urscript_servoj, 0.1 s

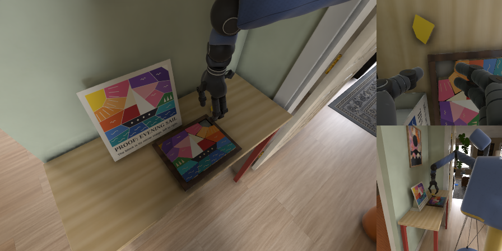R joints 114 32 -123 114 -65 10 -26, 696 -159 88, 1 -3 -100, -97 -25 0, 57, tips 0 -41 177, 15 39 178, -15 39 178. Torso joints 680. Base. Camera 249 84 629, 57 -21 -80, -26 -96 7
servoj([1.9889, 0.5542, -2.1513, 1.9952, -1.1393, 0.1659, -0.4483])
rq_move(159)
set_thumb([0.000, -0.041, 0.177])
set_index([0.015, 0.039, 0.178])
set_middle([-0.015, 0.039, 0.178])
set_torso([0.680])
set_base([0.000, 0.000, 0.0000])

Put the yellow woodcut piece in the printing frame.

servoj([1.9824, 0.5900, -2.1520, 1.9468, -1.1508, 0.1797, -0.3695])
rq_move(158)
set_base([0.000, 0.000, 0.0002])
